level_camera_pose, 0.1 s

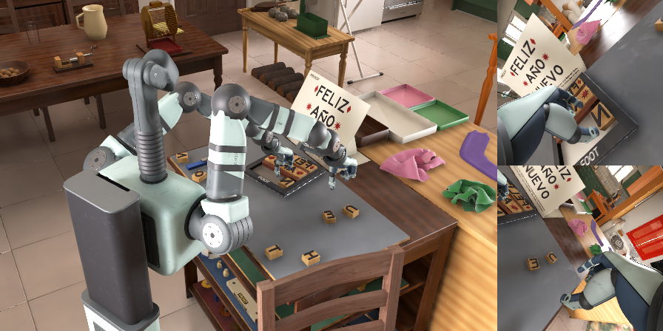R 262 876 1234, 0 100 0, 74 1 67, 32, tips 12 9 105, 12 70 105, 6 36 62, -8 34 55. L 125 1026 1510, 1 100 -1, -71 0 -70, 28, tips 13 -11 104, 13 -67 105, 5 -36 60, -8 -34 53. Base. Camera 1108, 0 55 83, 100 0 0
R566719558500600500574501567032t500500500i500500500m500500500r500500500 L531756628501600499429500430028t500500500i500500500m500500500r500500500 B500500500

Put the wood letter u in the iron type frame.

R566719558500600500574500567031t500501500m500500499 L531756627501600499428500430027m500500501r500500501
